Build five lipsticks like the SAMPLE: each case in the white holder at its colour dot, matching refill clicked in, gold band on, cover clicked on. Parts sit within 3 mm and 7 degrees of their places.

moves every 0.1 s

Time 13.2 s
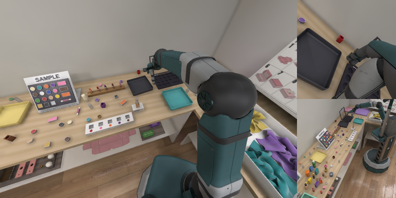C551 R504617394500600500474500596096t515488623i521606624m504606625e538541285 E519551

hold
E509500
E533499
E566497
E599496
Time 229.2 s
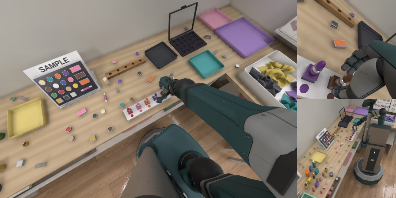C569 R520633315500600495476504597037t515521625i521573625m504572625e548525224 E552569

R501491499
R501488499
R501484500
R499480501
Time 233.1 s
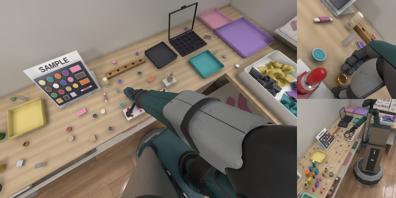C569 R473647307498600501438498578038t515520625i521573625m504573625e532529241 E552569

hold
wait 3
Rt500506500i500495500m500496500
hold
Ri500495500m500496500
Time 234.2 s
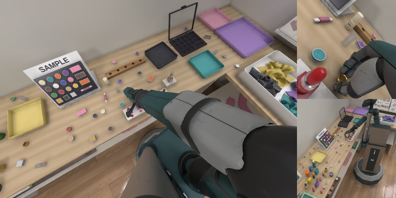C569 R473647307498600501438498578020t516530625i521564626m504565625e532529241 E552569

Rt500505500i500494500m500496501
Rt500501499i500499499m500495500
Rt500504499i500497499m500499500
Rt500510497i499493498m501499499
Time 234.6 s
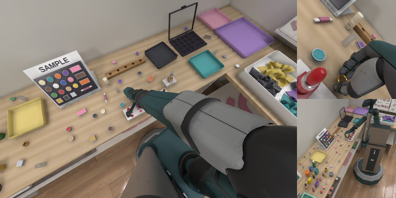C569 R473647308498600501438498578018t516530625i521562625m504563626e532529241 E552569

Rt501517495i499490497m501497498
Rt501514496i499492497
hold
hold
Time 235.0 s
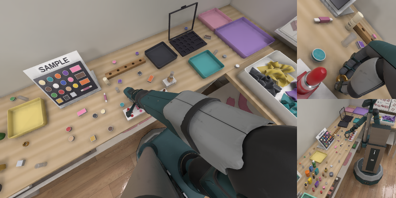C569 R473647308498600502438498578016t515531624i521561625m504563625e532529241 E552569

R500498500
R500496500i500491498
R500492500t502514496
R501489500
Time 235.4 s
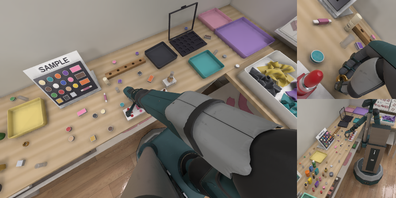C569 R473645307498600501438498578016t515532624i522561626m504563625e532529240 E552569

R500486500i499491497m500495498
R500483500t502514496
R499479500t502515496i499490497
R499475501
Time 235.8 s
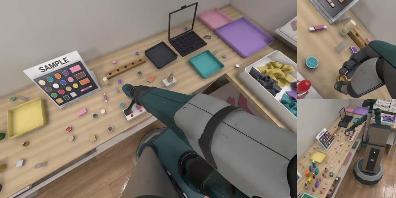C569 R473637308498600502438498578015t515532625i521561626m504563625e536527236 E552569

R499472500
R502470499t502515495i499489496
R510470499500502500500t502516495
R519473500500504500500
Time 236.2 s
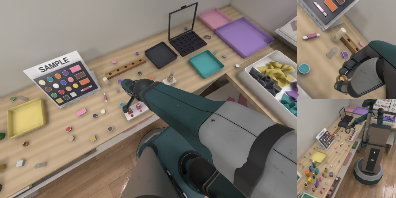C569 R475624308498600502439497579015t515532625i521561626m504563625e542525229 E552569

R529483501500506500500
R536492501500507500500
R540498501500508500500
R540499501500508499500
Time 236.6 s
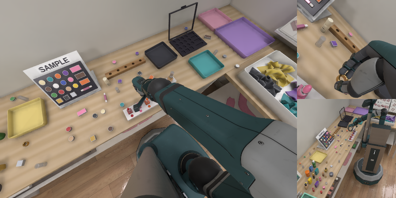C569 R489621307498600502448497585015t515532625i521561626m504563625e549525220 E552569

R537500500500508499500
R533500500500508500500
R530500500500507500500
R527500501500506499500
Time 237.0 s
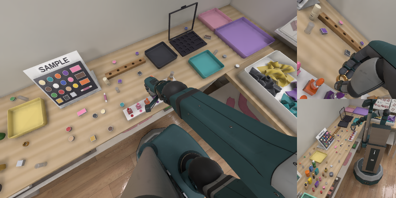C569 R502621307498600503457497590015t515532625i521561626m504563625e552525213 E552569

R522502501500505499500
R517504501500504500500
R510506501500503500500
R505508501
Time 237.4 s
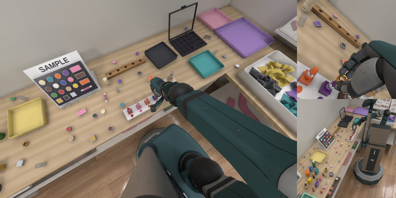C569 R507623307498600503462497592015t515532625i521561626m504563625e552525211 E552569

R502507501
R501504500
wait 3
R500500500
R499501500
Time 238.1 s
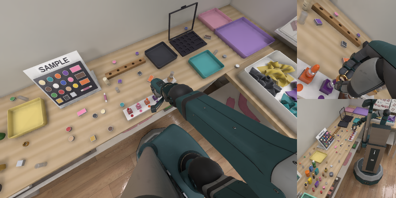C569 R508625307498600503462497592015t515532625i521561626m504563625e552525212 E552569

hold
R499501500
R500502500
R500503500
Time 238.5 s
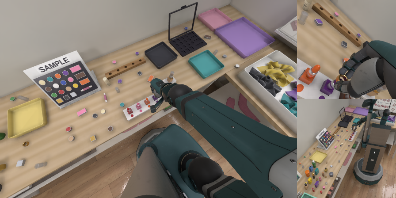C569 R508625307498600502462497592015t515532625i521561626m504563625e552525213 E552569

R500504500
R500504500
R500504500
R500504500
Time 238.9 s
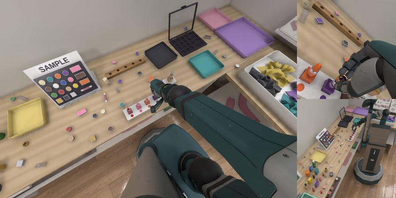C569 R508627307498600502462497592015t515532625i521561626m504563625e551525214 E552569

R500504500
R500503500
R500503499
R500503499
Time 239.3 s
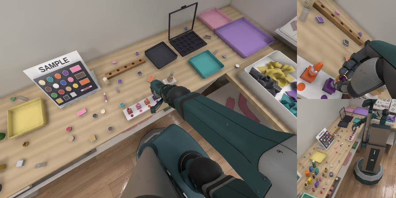C569 R507628307498600502462497592015t515532625i521561626m504563625e551525215 E552569

R500503500
R500502501
Rt503516495m500494497
hold
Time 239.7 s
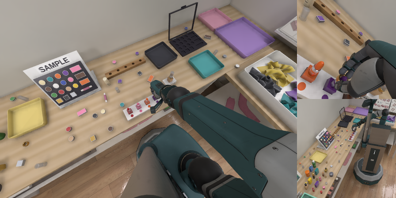C569 R507629307498600502462497592015t516532625i521561626m504563625e550525216 E552569

hold
R500501500
hold
R499501500
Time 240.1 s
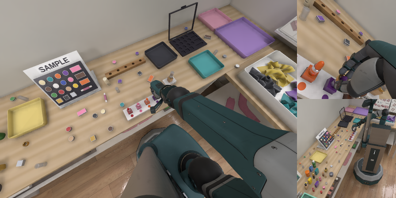C569 R507630307498600502462497592015t517532625i521561626m503562624e550525216 E552569

R499502500500499500500
R500502499
R500503499
R500503499
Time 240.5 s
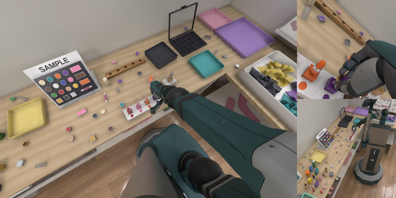C569 R507630307499600503461497592015t517532625i521561626m503562624e550525216 E552569

R500503500t501516495m501496499
R500503501
R500503500
R500504500
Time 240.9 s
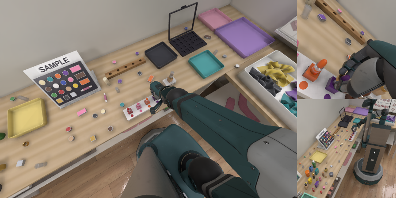C569 R507632307499600502461497592015t517532625i521561626m504563625e550525218 E552569

R500504500
R500504500
R500504500
R500504499
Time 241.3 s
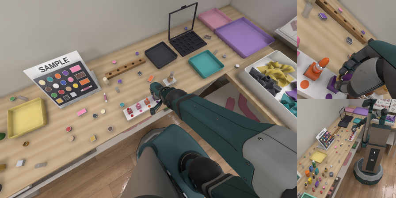C569 R507633307499600503461497592015t516532625i521561626m504563625e549525219 E552569

R500504499
R500504500
R501504500
R501504500
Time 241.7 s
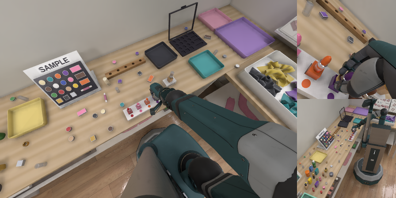C569 R507635307499600503461497592015t516532625i521561626m504563625e548525220 E552569

R501504500
R500503500500500500500t500516495
R500503500
R500502500
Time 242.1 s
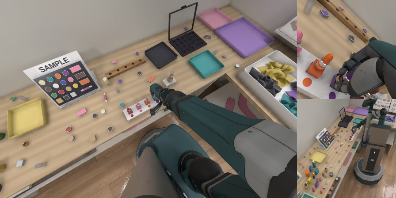C569 R507637307499600502461497592015t516532625i521561626m504563625e548525221 E552569

R501502501
hold
R500500500
hold
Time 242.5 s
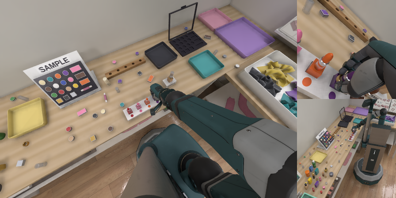C569 R507637307499600503461497592015t515532625i521561626m504563625e548525222 E552569

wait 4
Rt501513496i499492497
Rt501505499i500497499m500498499
Rt500499500i500501500m500501500
Rt500497500i500503500m500503500
Rt500495500i500505500m500505500
Rt500490500i500512500m500511500
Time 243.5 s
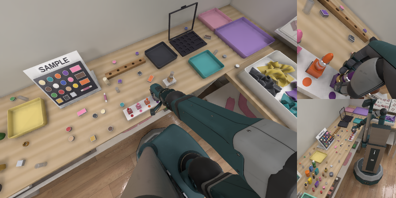C569 R507637307499600503461497592022t515528625i521564625m504566625e548525222 E552569

Rt500492500i500509500m500507500
Rm500503500
Rt500499500
hold
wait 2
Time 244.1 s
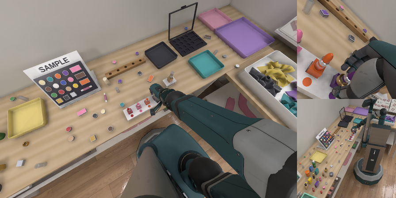C569 R507637307499600503461497592037t515521625i521573626m504572625e548525222 E552569

R500497499
R500493499
R500488499
R501485500
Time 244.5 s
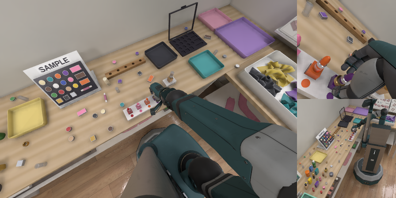C569 R507633307499600503461497592036t515521625i521573626m504572625e549525219 E552569

R500480500
R499476500499500500500
R499472499498500499500
R500471497496500498500
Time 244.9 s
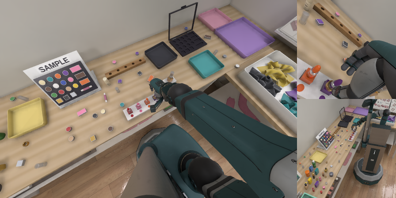C569 R507623307499600501461499592036t515521625i521573626m504572625e552525212 E552569

R501474496492500496500
R502479496488500495500
R501485496485500494500
R501488495484500493500i500499500
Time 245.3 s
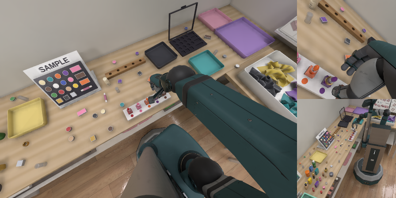C569 R508615304507598483462518591036t515521625i521573626m504572625e552525212 E552569

R501489494484499493500
R501489494484499493500
R501489494484499493500
R502489494484500493500
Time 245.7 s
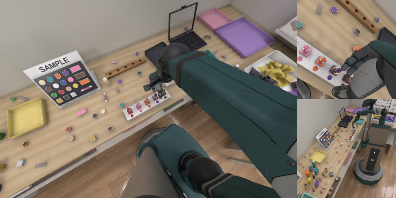C569 R509610301517591461464542583036t515521625i521572625m504572625e549525219 E552569

R502489494484500493500
R501490494484499493500
R501490494484499493500
R501490493484500493500
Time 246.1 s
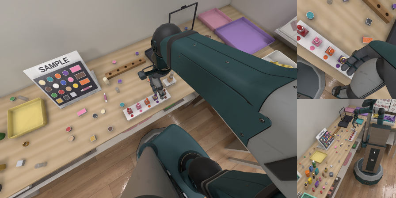C569 R510605297525578442469563571036t515521625i521572625m504572625e545525228 E552569

R501490493485500493500
R500490494486499493500
R500491496487499494500
R501492497488500494500
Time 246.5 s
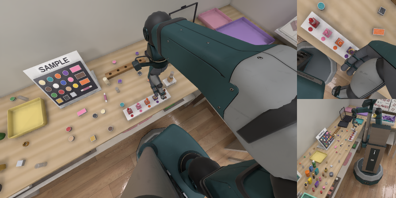C569 R510600294532562429475578557036t515521625i521572625m504572625e541527236 E552569

R501493497489500495500
R501494496491500496500
R501496496492499497500
R502497496493500497500
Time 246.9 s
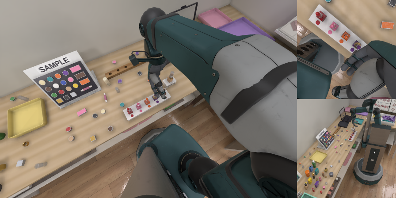C569 R511598292536551422479586546036t515521625i521572625m504572625e539528242 E552569

R501497498495500498500
R501498498497500499500
hold
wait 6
Ri499508501m500496501
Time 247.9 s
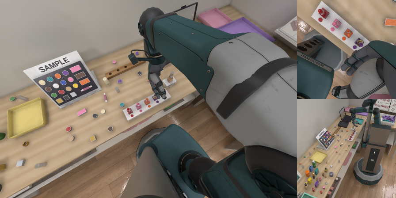C569 R511597292537547420481588543036t515521625i521572625m504572625e538529243 E552569

Ri499509501m500492498
Ri500509500m500492497
Ri501509500m501492497
Ri502509500m501492497
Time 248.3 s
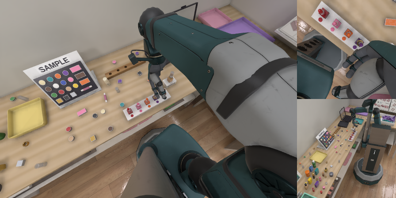C569 R511597292537547420481588543037t515521625i521583626m504564623e538529243 E552569

Ri501509500m501492497
Ri501509499m500493496
Ri501509499m500493496
Ri501509499m500493496
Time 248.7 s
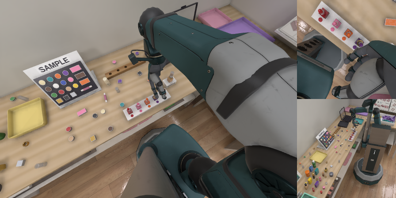C569 R511597292537547420481588543038t515521625i523594626m505554618e538529243 E552569

Ri500509498m500493495
Ri500509498m500493496
Ri500509497m500494495
Ri501508497m500494495 B500500499
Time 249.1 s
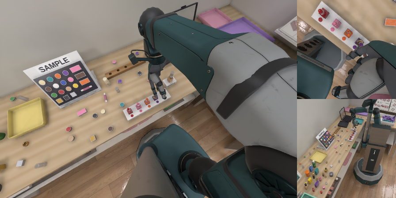C569 R511597292537547420481588543040t515521625i523606623m505545613e538529243 E552569

Ri501508497m500494495 B500500489
Ri501508497m500494495 B500500472
R502500501i501508496m500495494 B500500455
Rm500495494 B500500447
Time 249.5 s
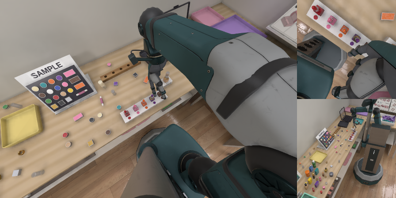C569 R511597292537547420480588543041t515521625i524616619m505538606e538529243 E552569

Ri500505497m500495494 B500500450
Ri500507496m500495494 B500500464
Ri500507496m500496494 B500500483
R499500499i501506496m500496494 B497500497
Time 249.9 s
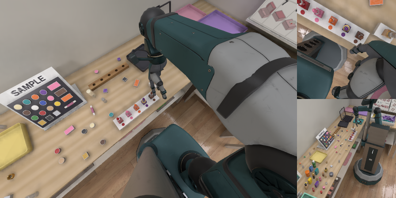C569 R512597292536547420480588543042t515521625i524624615m505532598e538529243 E552569

Ri501505497m500496494 B491500502
R498499499i501504497m500496494 B485500501
Ri500504497m501497494 B478500500
Ri500503498m501498495 B472500500
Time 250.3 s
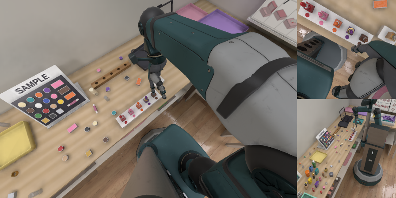C569 R511597292536547420480588543041t515521625i525628612m505528591e538529243 E552569

Ri500503498m500499496 B466500501
Ri500503498m500500497 B461500501
Ri500503498m500500497 B455500500
Rm500500497 B450500500
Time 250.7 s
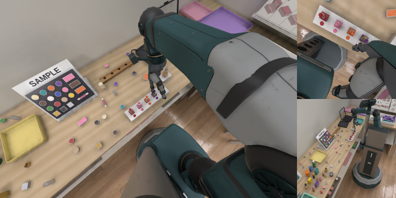C569 R511597292536547420480588543043t515521625i525632609m506527586e538529243 E552569

Ri500503497m500500497 B445500500
B440500500
Rm500501498 B436500500
Rm500501498 B433500500
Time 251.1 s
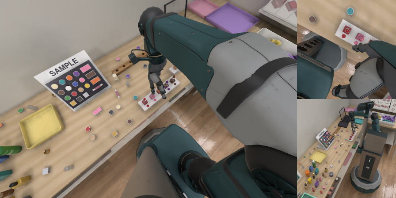C569 R511597292536547420480588543043t515521625i525632609m506527583e538529243 E552569

Rm500501498 B431500500
Rm500501498 B428500500
Rm500501498 B426500500
Rm500501498 B424500500
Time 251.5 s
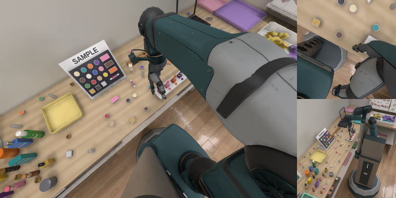C569 R511597292536547420480588543044t515521625i525632609m506529580e538529243 E552569

Rm500501497 B424500500
B423500500
Rm500501498 B424500500
Rm500501498 B425500501
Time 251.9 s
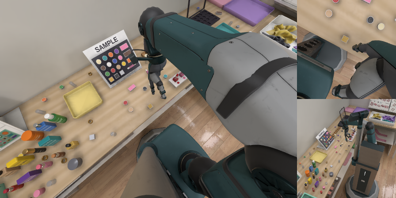C569 R511597292537547420481588543044t515521625i525632609m506530577e538529243 E552569

Rm500501498 B426500501
Rm500501498 B428500500
Rm500501498 B431500500
Rm500501498 B434500500
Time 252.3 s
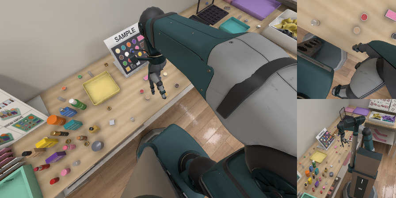C569 R511597292537547420481588543045t515521625i525632609m506531575e538529243 E552569

Rm500501498 B437500500
Rm500501498 B441500500
Rm500501498 B445500500
Rm500501498 B450500500
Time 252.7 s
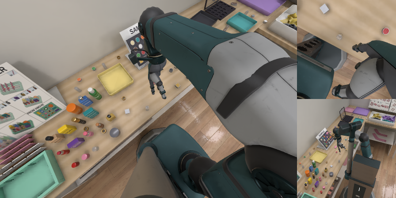C569 R511597292537547420481588543046t515521625i525632609m506532572e538529243 E552569

Rm500502498 B455500500
B461500500
Rm500502498 B467500500
B473500500
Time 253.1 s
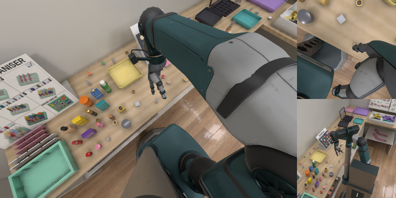C569 R511597292537547420481588543047t515521625i525632609m506534570e538529244 E552569

Rm500502498 B479500500
Rm500502498 B485500500
B492500500
Rm500502498 B497500503
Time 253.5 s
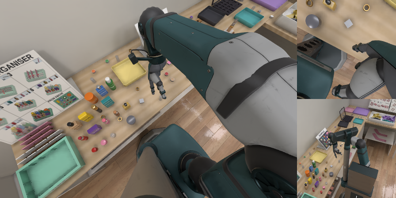C569 R511597292537547420481588543048t515521625i525632609m506537567e538529244 E552569

B500500512
Rm500502498 B500500526
B500500541
R499500499m500502498 B500500554
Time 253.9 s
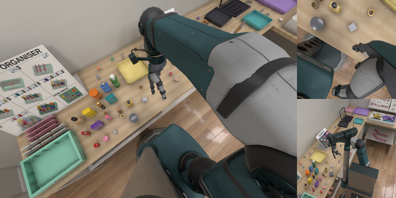C569 R511597292536547420480588543049t515521625i525632609m505539565e538529243 E552569

B501500564
B500500571
R499500500 B500500576
B500500577
